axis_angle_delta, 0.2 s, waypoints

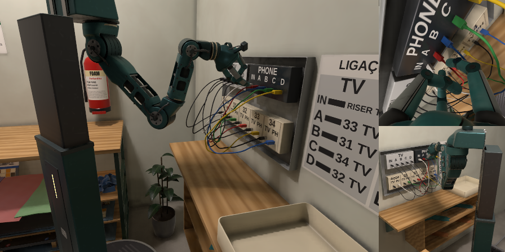R 360 -467 409, 58 -45 -68, -55 40 -73, 27, tips 0 29 107, 16 9 152, -16 9 152. Base. Camera -421 -826 493, 75 60 -30, 63 -78 1

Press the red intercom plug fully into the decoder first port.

position: 0.0 0.0 0.0; rotation: 0.70 -0.61 -0.36 0.7; gripper: 2.6; thumb: 0.0 0.0 0.0; index: 0.0 0.0 0.0; middle: 0.0 0.0 0.0
base: 0.0 0.0 0.0
